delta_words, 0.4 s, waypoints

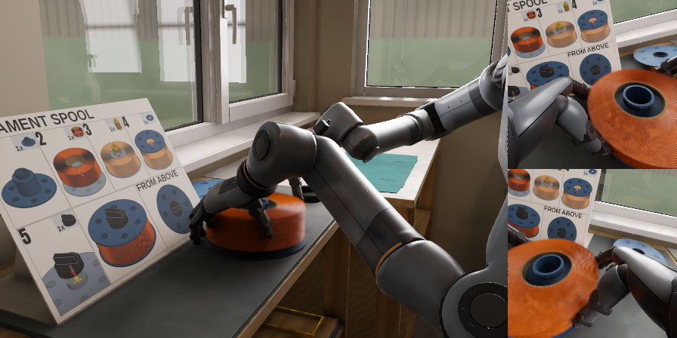R 34 302 958, -24 88 -40, -88 -2 48, 96, tips 17 -15 121, 29 104 124, 6 107 125, -18 107 121. L -35 298 795, 11 91 41, 96 1 -29, 96, tips 17 12 121, 28 -99 125, 6 -107 125, -18 -107 121. Camera 361, 0 23 97, 100 1 0

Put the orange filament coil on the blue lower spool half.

R left 1 down 7 near 9 tipaway 0 close 6t510506501i499486503 L right 5 down 8 away 6 tipaway 1 close 13t506497500i499508501
